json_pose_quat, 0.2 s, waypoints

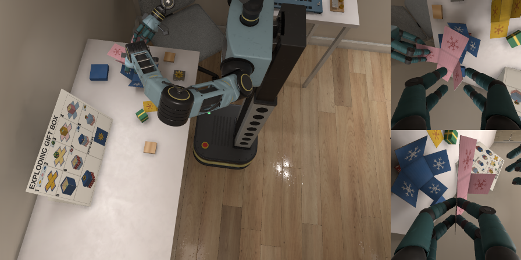R 508 -69 1017, 54 66 -52, 14 53 83, 0, tips 18 -4 131, 19 6 130, -19 5 131, -19 -6 130. L 494 81 1088, 32 -39 -86, -2 91 -42, 30, tips 18 23 131, 19 -23 132, -19 -23 131, -19 23 131. Base. Camera 165 760 2118, 3 -37 -93, -99 -13 2
{"right": {"position": [0.508, -0.069, 1.017], "rotation": [0.215, 0.197, 0.848, 0.442], "gripper": 0.000, "thumb": [0.018, -0.004, 0.131], "index": [0.019, 0.006, 0.130], "middle": [-0.019, 0.005, 0.131], "ring": [-0.019, -0.006, 0.130]}, "left": {"position": [0.494, 0.081, 1.088], "rotation": [0.153, -0.045, 0.965, -0.210], "gripper": 0.030, "thumb": [0.018, 0.023, 0.131], "index": [0.019, -0.023, 0.132], "middle": [-0.019, -0.023, 0.131], "ring": [-0.019, 0.023, 0.131]}, "base": [0.000, 0.000, 0.000]}

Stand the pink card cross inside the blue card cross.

{"right": {"position": [0.507, -0.067, 1.015], "rotation": [0.255, 0.273, 0.830, 0.414], "thumb": [0.018, 0.010, 0.124], "index": [0.019, -0.013, 0.119], "middle": [-0.019, -0.019, 0.116], "ring": [-0.019, 0.012, 0.120]}, "left": {"index": [0.019, -0.024, 0.132], "middle": [-0.019, -0.024, 0.131]}}
